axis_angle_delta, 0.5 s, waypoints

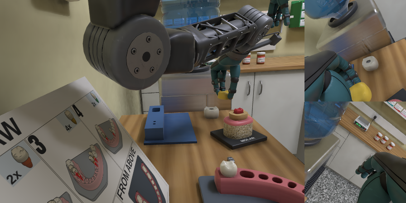R 590 -160 344, 0 0 -100, 100 0 0, 96, tips 15 -12 123, 21 106 124, 4 106 125, -13 107 122. L 428 60 143, -1 3 -100, -95 -32 0, 33, tips 15 -21 124, 24 -69 125, 7 -69 125, -11 -43 55. Base. Camera -210 235 323, 95 9 -29, 7 -99 -8

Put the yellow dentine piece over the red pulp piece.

right position: 0.0 0.0 0.0
left position: -3.5 -2.9 -1.4; rotation: -0.32 -0.06 0.95 5.5; gripper: 1.8; thumb: 0.1 -0.9 -0.2; index: -0.1 0.5 -0.1; middle: 0.0 0.5 -0.1; ring: 0.0 0.0 0.0
